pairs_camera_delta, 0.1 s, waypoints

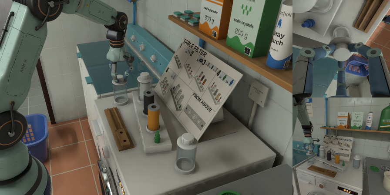R -120 -90 1118, 0 84 54, -98 12 -18, 32, tips 0 -23 146, 21 12 146, -21 12 146. Base. Camera 659, 0 -84 -54

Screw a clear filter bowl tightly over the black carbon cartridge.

position x=+1 y=-83 z=-70 grip=-14 thumb thumb_x=+0 thumb_y=+15 thumb_z=-6 index index_x=-17 index_y=-11 index_z=-9 middle middle_x=+17 middle_y=-10 middle_z=-9 | base forward=-1 left=+0 turn_left=+0.0
